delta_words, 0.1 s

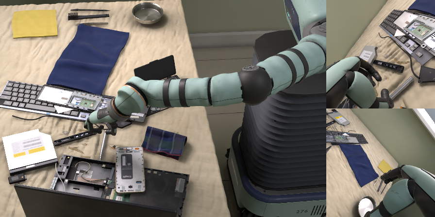R 100 880 1470, 0 100 0, -99 0 -11, 81, tips 13 -10 103, 18 89 104, 3 90 105. L -130 1128 984, 0 100 0, 100 0 -7, 11, tips 14 -22 90, 15 -55 91, 5 -36 61. Camera 1171, 2 72 69, 100 -3 0

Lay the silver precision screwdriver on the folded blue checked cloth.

R right 0 L down 13 near 1 cw 1 open 1t500500500i499498500m500500501
